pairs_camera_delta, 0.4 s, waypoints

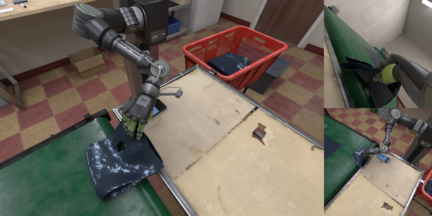R -78 83 480, -28 87 41, -29 33 -90, 3, tips 14 40 113, 26 59 112, 2 60 115, -11 58 112, -29 54 98. Camera 547, -1 -63 -78

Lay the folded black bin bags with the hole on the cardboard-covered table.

position x=+94 y=-35 z=+32 rotation rx=+1.4 ry=-6.9 rz=-10.4 grip=-3 thumb thumb_x=+9 thumb_y=+40 thumb_z=-23 index index_x=-4 index_y=-22 index_z=-10 middle middle_x=+3 middle_y=-14 middle_z=-6 ring ring_x=+0 ring_y=-8 ring_z=-3 little little_x=+1 little_y=+0 little_z=+0
